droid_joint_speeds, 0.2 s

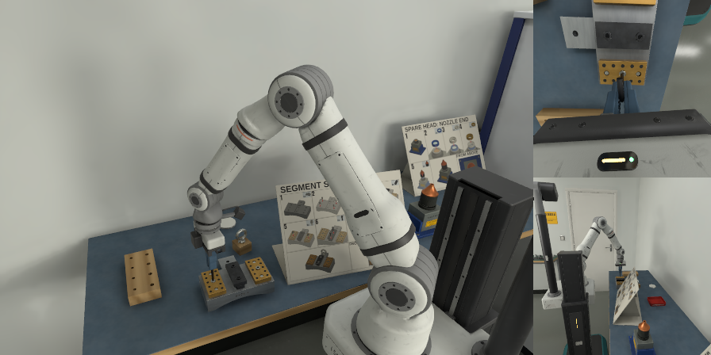R joints 58 30 114 1 35 121, 317 -408 123, 1 0 -100, -1 100 0, 5. Torso joints 588. Base. Camera 543 343 806, -41 -78 -47, -88 47 0

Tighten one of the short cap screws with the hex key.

[-0.01, 0.00, 0.00, -0.03, -0.02, -2.09, 1.00, 0.000, 0.000, 0.000, 0.00]
